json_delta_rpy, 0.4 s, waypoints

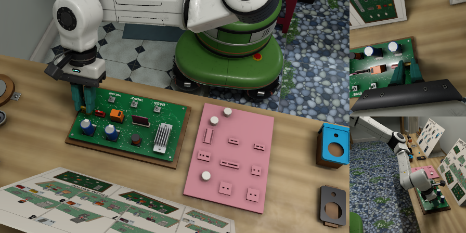R 767 -384 834, 45 -4 -89, -9 -100 0, 18. Camera 1109 -104 1499, -46 -8 -89, -15 99 -1

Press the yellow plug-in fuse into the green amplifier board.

{"arm": {"position": {"x": 0.1, "y": 0.0, "z": -9.6}, "grip": 0.00}}
